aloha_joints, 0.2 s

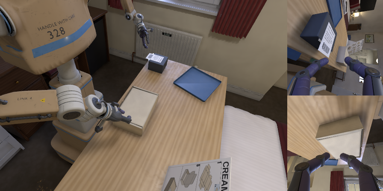R joints 73 42 -83 91 -50 6 -28, 463 -143 159, 19 61 -77, -95 30 0, 22, tips 0 -20 146, 0 19 147. L joints 24 85 -103 74 59 48 -97, 293 485 135, 64 -67 -37, 26 -27 93, 36, tips 0 30 147, 0 -23 147. Torso joints 572. Base. Camera 672 -502 736, -24 64 -73, 91 42 7
[0.418, 1.482, -1.801, 1.284, 1.037, 0.830, -1.696, 0.29, 0.000, 0.030, 0.147, 0.000, -0.023, 0.147, 1.278, 0.740, -1.450, 1.588, -0.868, 0.100, -0.482, 0.17, 0.000, -0.020, 0.146, 0.000, 0.019, 0.147, 0.572, 0.000, 0.000, 0.000]

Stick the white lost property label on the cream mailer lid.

[0.417, 1.481, -1.801, 1.283, 1.037, 0.830, -1.695, 0.19, 0.000, 0.024, 0.145, 0.000, -0.012, 0.144, 1.280, 0.739, -1.450, 1.586, -0.869, 0.101, -0.481, 0.18, 0.000, -0.020, 0.146, 0.000, 0.019, 0.147, 0.572, 0.000, 0.000, 0.000]
